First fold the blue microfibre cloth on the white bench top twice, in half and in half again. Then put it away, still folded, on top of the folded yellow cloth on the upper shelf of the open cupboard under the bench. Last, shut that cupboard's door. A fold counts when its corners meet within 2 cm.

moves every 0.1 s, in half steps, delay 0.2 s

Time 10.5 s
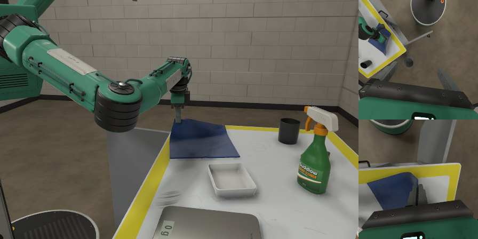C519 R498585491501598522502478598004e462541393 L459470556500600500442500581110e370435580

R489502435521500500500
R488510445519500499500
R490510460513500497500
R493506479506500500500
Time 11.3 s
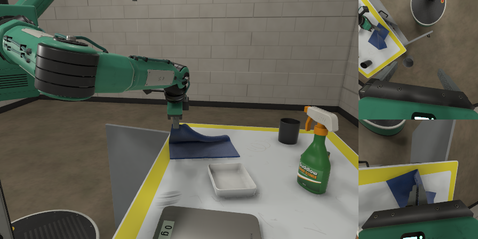C519 R496583471501591542502458591004e449518368 L459470556500600500442500581110e370435580

R491512481502496501500
R485528463502490501500
R482540453501490498500
R484544454501490498500
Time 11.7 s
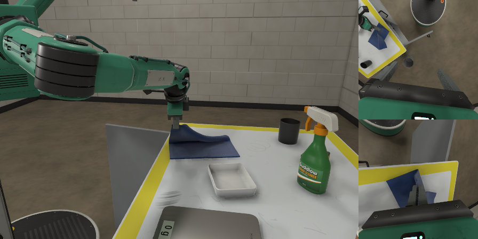C519 R496584469500591542501458591004e448516368 L459470556500600500442500581110e370435580

R488546461
R493546473500496500500
R493546481
R495540486
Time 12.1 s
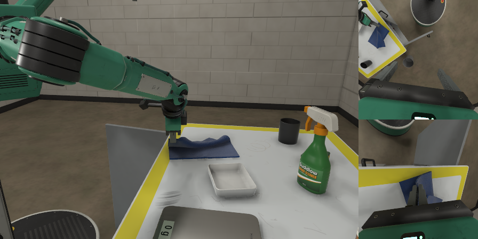C519 R493594460498590543495457590004e445509365 L459470556500600500442500581110e370435580

R496522493
R497504497
hold
hold
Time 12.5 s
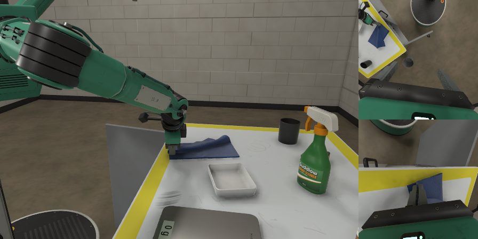C519 R493602457497590543494457590004e445511365 L459470556500600500442500581110e370435580

R498498501
R498498501500500500510
hold
hold
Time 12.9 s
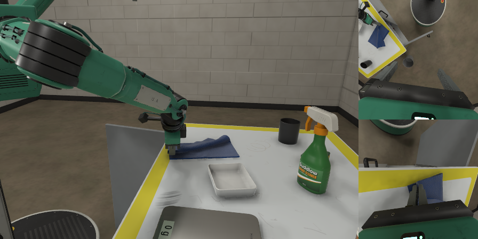C519 R493603457497591542494458590004e445511365 L459470556500600500442500581110e370435580

R498498499500500500497
hold
hold
R498496501500500500511
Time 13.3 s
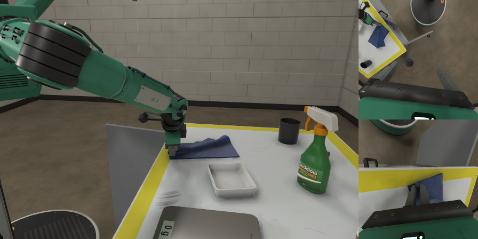C519 R493603457497591542494458590011e445511365 L459470556500600500442500581110e370435580

R498492501
R498486501500500500507
R498474499
R499462502498500499500
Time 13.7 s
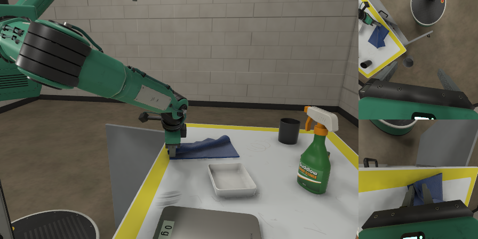C519 R493602457497591542494458590026e445511365 L459470556500600500442500581110e370435580

R506456508492500500500
R516452517484500500500
R533446530475500499500
R548442542469500498504
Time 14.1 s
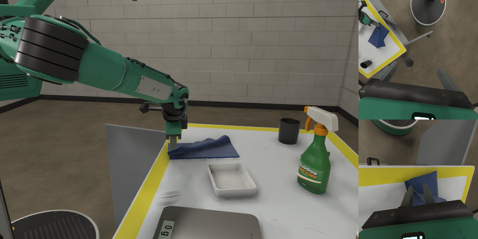C519 R494594458497592539494461592026e445509365 L459470556500600500442500581110e370435580

R561450556471500498500
R568464569478500498506
R568472575480500499500e573574618
R568472575480500499503
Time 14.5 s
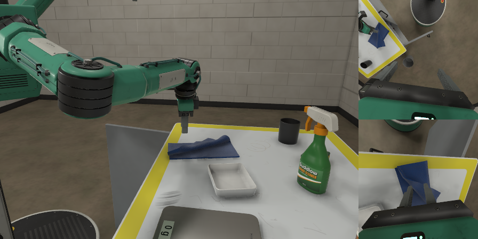C519 R505584468498598520494480598033e453528375 L459470556500600500442500581110e370435580

R567472573482500499500
R562474569482500497500
R550480553486500498500
R533486538490500497500
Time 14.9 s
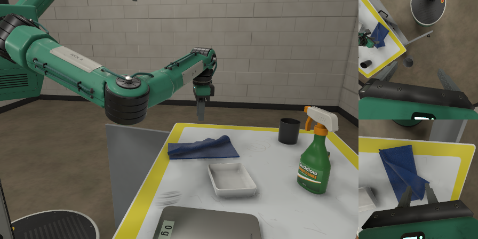C519 R520578483499600507494493600036e467540401 L459470556500600500442500581110e370435580

R516492519494500498500
hold
R500496500
hold
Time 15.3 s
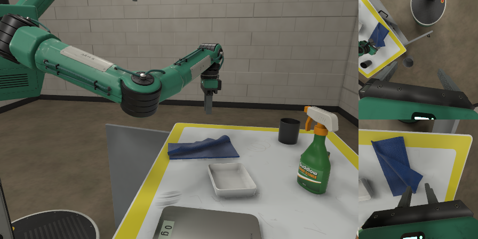C519 R526576490499600500494500600036e473540415 L459470556500600500442500581110e370435580

R498502501
R501522504498496499500
R507544506496492499500
R510570509494490498500
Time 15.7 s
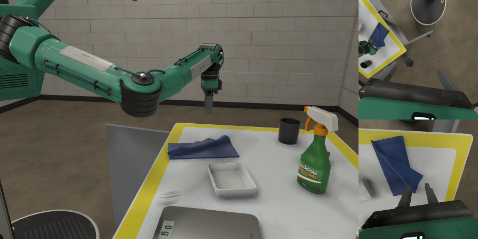C519 R527577490500600500494500600036e473540416 L459470556500600500442500581110e370435580

R512586510492490498500
R508586508494492498500
R503572505
R500554500
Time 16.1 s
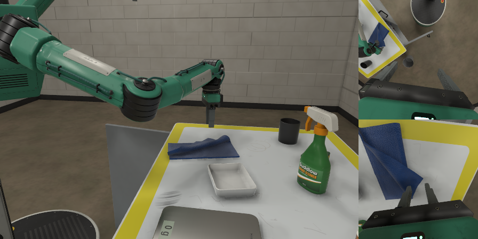C519 R529590492500600496487504599036e473544420 L459470556500600500442500581110e370435580

R498538499
R498530499
R496526499500500500494
R498514499
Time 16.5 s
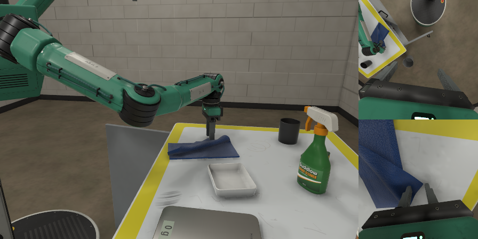C519 R530604492501600495486505599036e471549422 L459470556500600500442500581110e370435580

R497508495500500500490
R498508493500500500492
R498508491500500500490e501496496
R498508491
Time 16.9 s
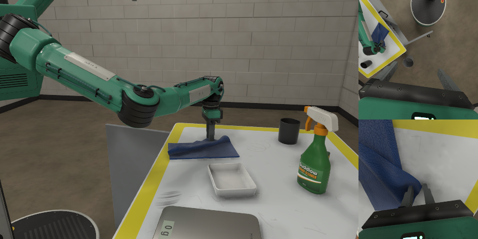C519 R530606492501600495486505599022e471550422 L458470556500600500442500581110e370435580

R498508491500500500492
R498508491
R498510493501500502495
R496510491
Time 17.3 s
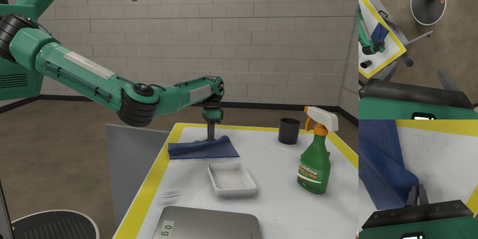C519 R530606491502600495486506599007e471549420 L458470556500600500442500581110e370435580

R496510491500500500500
hold
R497504495500498500500
R501486490506490502500
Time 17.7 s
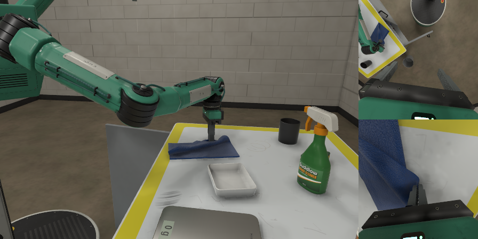C519 R530606489501600495486505599003e471549419 L458470556500600500442500581110e370435580

R504462485513484504500
R508440477519478505500
R510432472523472506500
R515440461525470507500
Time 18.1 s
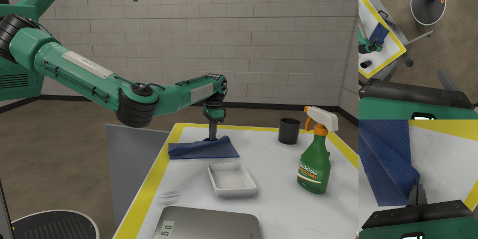C519 R532601487500600501478499597003e471547416 L459470556500600500442500581110e370435580

R519454453525472509500
R519468455521476508500
R516478463517480507500
R508486477509486505500
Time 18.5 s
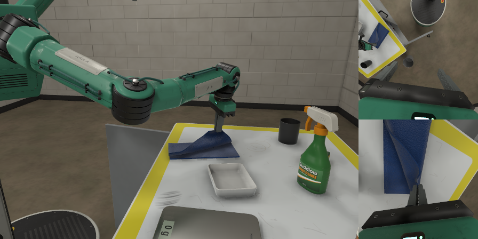C519 R535591480493598516461483590003e470542408 L458470556500600500442500581110e370435580

R500492492504494501500
hold
hold
R498498501
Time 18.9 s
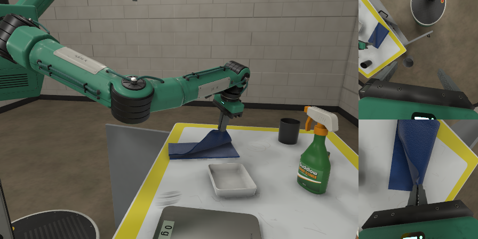C519 R538588474487597523452474584003e469541406 L459470556500600500442500581110e370435580

R499500498
R507508481505490504500
R515516463510480507500
R519524453516476509500
R522530452518476509500
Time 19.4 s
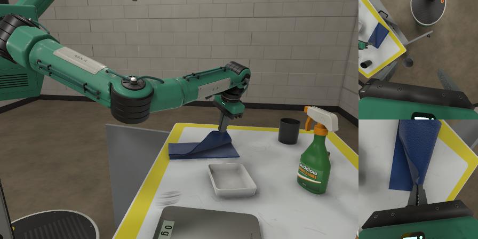C519 R539589473486596524450473582003e469541406 L459470556500600500442500581110e370435580

R518534459522482504500
R510534472525490499500
R506534479528496497500
R504528485526500497510
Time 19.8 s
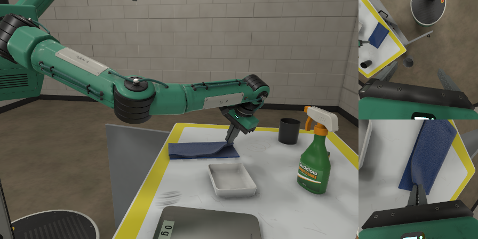C519 R544596463475591534440459569003e470542409 L459470556500600500442500581110e370435580

R500518492515502498500
hold
R498496501501500498500
R498494501501500498509
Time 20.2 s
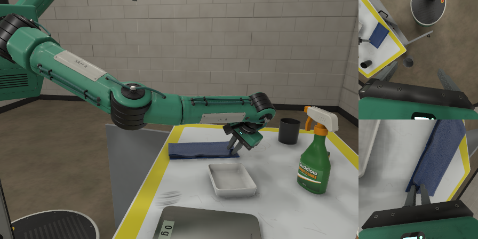C519 R545602460476584548439448560013e468546408 L459470556500600500442500581110e370435580

R498492499
R496486499500500500504
R496474501
R496462501
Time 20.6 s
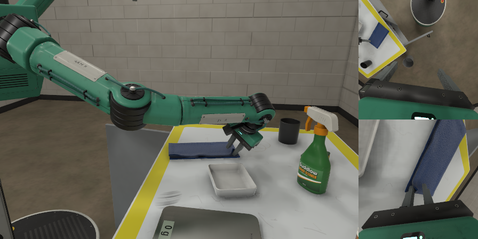C519 R545602460476584549439448560022e468546408 L459470556500600500442500581110e370435580

R494452500498496499500
R491448502496492499504e511476499
R485460502490484499500
R477474502482476497503
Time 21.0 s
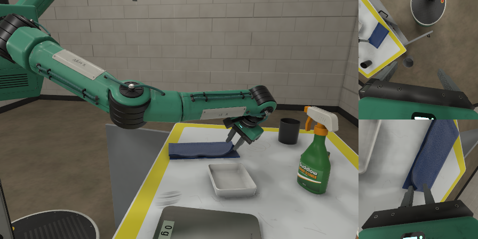C519 R545595460476584548438449559026e468544406 L459470556500600500442500581110e370435580

R472484505481470495500
R472486505481468495504
R472486503479468494500
R472484503481470495504
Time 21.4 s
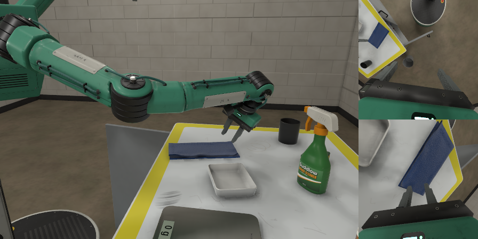C519 R541589460472589534428456554033e470540406 L459470556500600500442500581110e370435580

R470484502484470489500
R468484502488470484504
R466484501490468483500
R466482503493468481504
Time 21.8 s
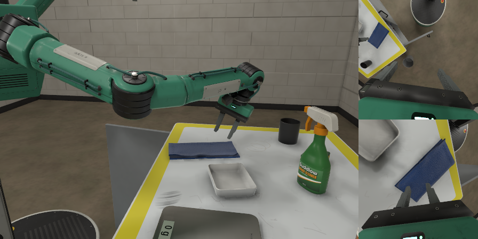C519 R536587461471595515415468541041e470538405 L459470556500600500442500581110e370435580

R468484504495470482500
R468484504497470482504
R467484505497470481500
R468482504497470481503
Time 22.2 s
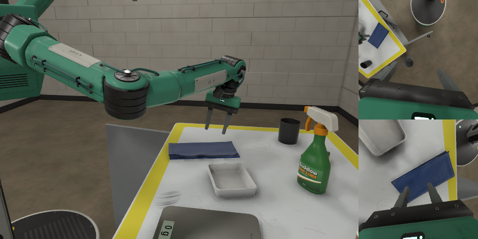C519 R529584461483598504404482521049e467536398 L459470556500600500442500581110e370435580

R470484502498472483500
R474486503500476485500
R483492502500486492500
hold
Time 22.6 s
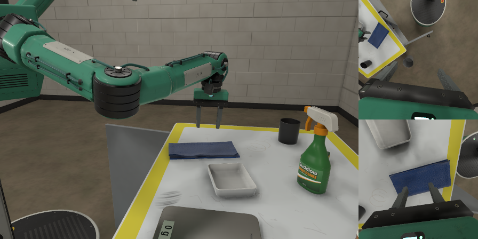C519 R523581462496600500400496500056e464533391 L459470556500600500442500581110e370435580

hold
hold
R494518507
R488540513
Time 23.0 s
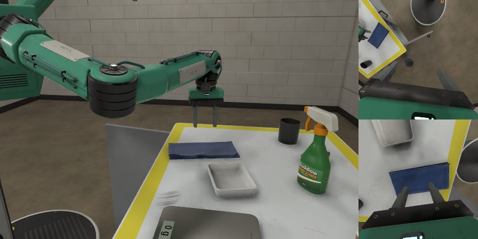C519 R521580462500600500400500493056e463532388 L459470556500600500442500581110e370435580

R484562520
R483572524e502524515
R483566522
R488550513
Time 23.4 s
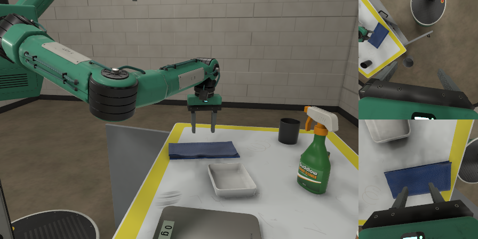C519 R520588464500600500400500493056e463535390 L459470556500600500442500581110e370435580

R492538506
R495530503501498498500
R498528501
R498524501
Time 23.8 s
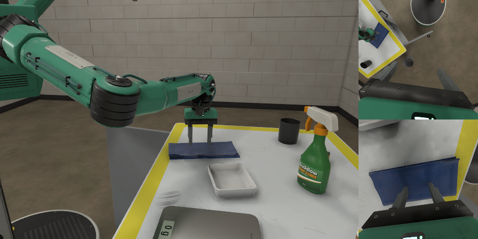C519 R517600467500600500400500494056e463539391 L459470556500600500442500581110e370435580

R498514501
hold
R498506499500500500493
hold
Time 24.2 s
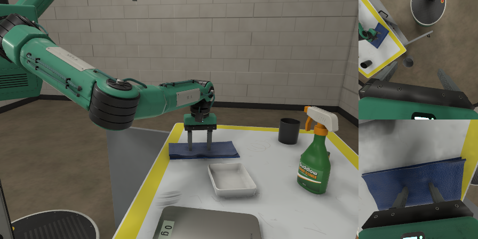C519 R517605467500600501400501493056e462540392 L458470556500600500442500581110e370435580

hold
hold
R496504499500500500493
hold
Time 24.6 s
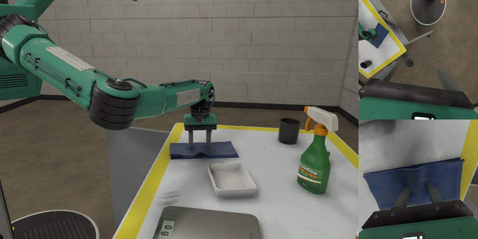C519 R517605468500600501400500493049e462540392 L458470556500600500442500581110e370435580

R496506499500500500492
hold
R497504497498500501493
hold
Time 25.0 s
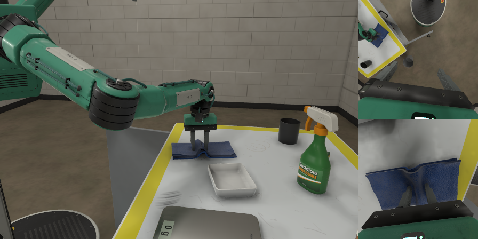C519 R517605468501600501400501493034e462540392 L459470556500600500442500581110e370435580

R499506498500500500493
hold
R497504497500500500493
hold
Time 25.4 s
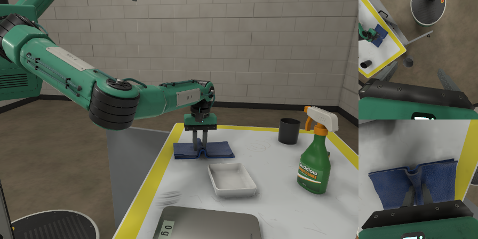C519 R517605467500600501400500493021e462540392 L459470556500600500442500581110e370435580

R497506497498500499492
hold
R497506497499500502495
R497506497499500502495
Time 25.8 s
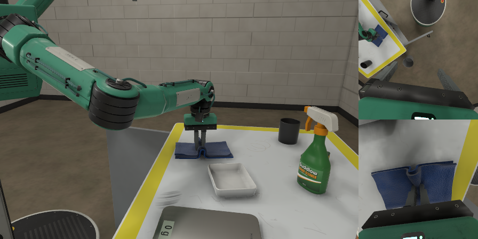C519 R517605467501600500400501493010e462540392 L459470556500600500442500581110e370435580

hold
hold
R497502497
R496482499
R496458499
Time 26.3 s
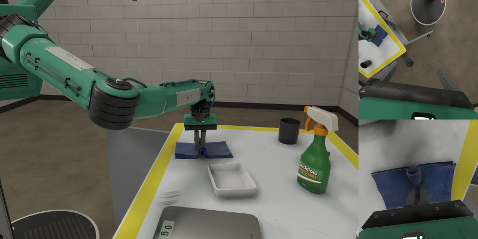C519 R517605467500600501400500493009e462540392 L459470556500600500442500581110e370435580

R498432501
R497416503501500498500
R494414500500504494500
R491418495499508487500
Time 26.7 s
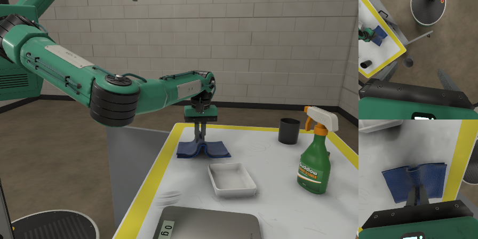C519 R518595467500600500400500493008e463538391 L459470556500600500442500581110e370435580

R491438489500512477500
R489458487500514471500
R487472486498516468500
R485478486498516468500
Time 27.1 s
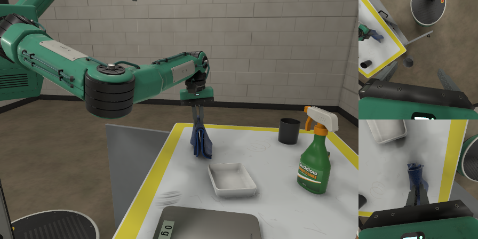C519 R516580465513599500401513499008e462532386 L459470556500600500442500581110e370435580

R487482486498516470500
R491484489499512475500
R493490494500508485500
hold
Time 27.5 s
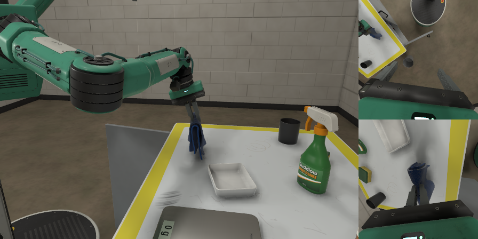C519 R514576463532595497406532509008e458527380 L459470556500600500442500581110e370435580

hold
hold
hold
hold
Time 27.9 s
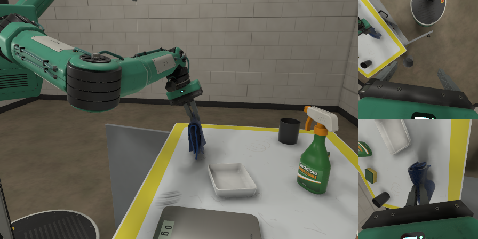C519 R514575462537593496408537512008e457526378 L459470556500600500442500581110e370435580

hold
hold
hold
hold
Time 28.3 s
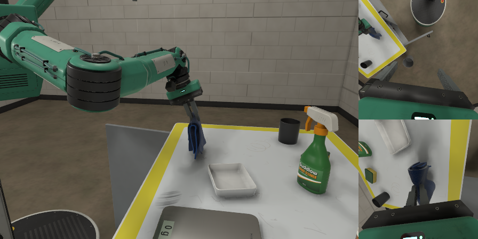C519 R514575462537593496408537512008e457526378 L459470556500600500442500581110e370435580

hold
hold
R481510503497500489500
R461524506495500480500
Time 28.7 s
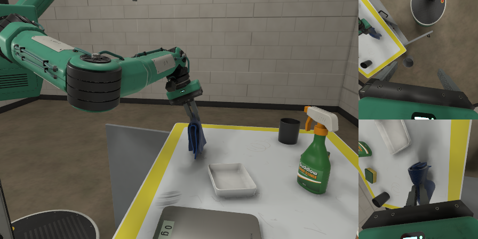C519 R514575462537593496408537512008e457526378 L459470556500600500442500581110e370435580

R442538509495500472500
R431546508495500465500
R423552510495500465500
R420554513496500470500
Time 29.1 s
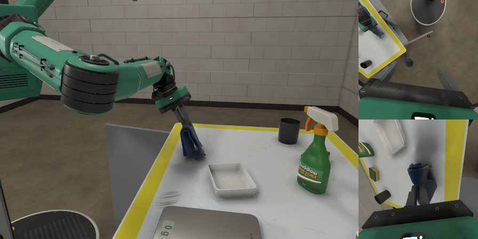C519 R505582463551586493415551511008e455526377 L459470556500600500442500581110e370435580

R423550514496500476500
R430546512497500481500
R443540509497500487500
R455538506498500493500
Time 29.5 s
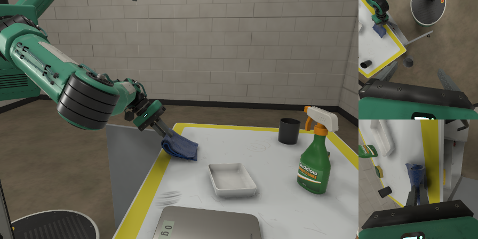C519 R491592465566575492426566510008e453535378 L459470556500600500442500581110e370435580

R465534505
R472530503500500500512e499518510
R481518501
R491504502
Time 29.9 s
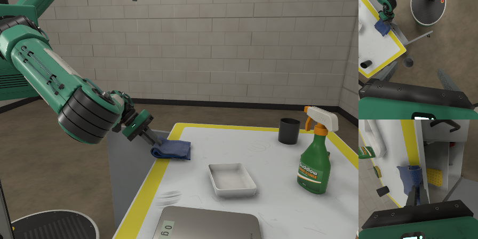C519 R480601466570571491430571509011e452543380 L459470556500600500442500581110e370435580

hold
R499496502500500500497
R498496499500500500490
R498498499
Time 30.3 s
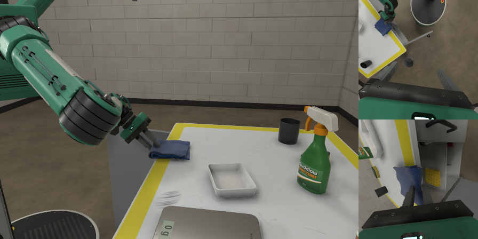C519 R479603466570571491430570509020e452544381 L459470556500600500442500581110e370435580

R498498499499500498508
hold
R498498501500500500500
R498498501500500500512
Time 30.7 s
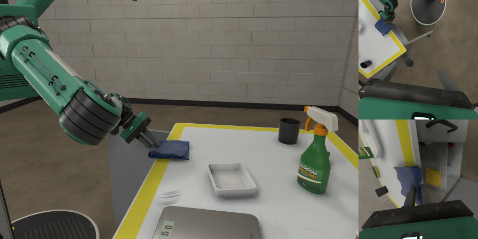C519 R479603466570570491430571509020e452544381 L459470556500600500442500581110e370435580

R494492500500500500500
R485486502500500500508
R472472505
R461464506501500498506
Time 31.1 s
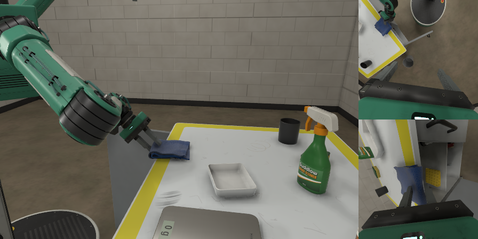C519 R478602466570571491430571509039e452545381 L459470556500600500442500581110e370435580

R463474506497500487500
R470492504495500474506
R474502505495500465500
R472504505494500463504
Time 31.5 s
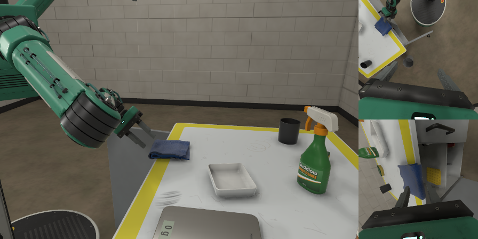C519 R471597467575566490435575509052e452546382 L459470556500600500442500581110e370435580

R472502505495500465500
R476502504495500472500
R487500503497500482500
R494498500
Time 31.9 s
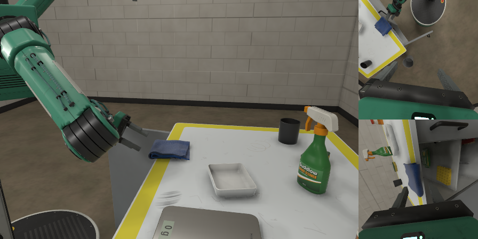C519 R466598468589545489455589506055e449557387 L459470556500600500442500581110e370435580

hold
hold
R508494479501494504500
R517488455500486508500
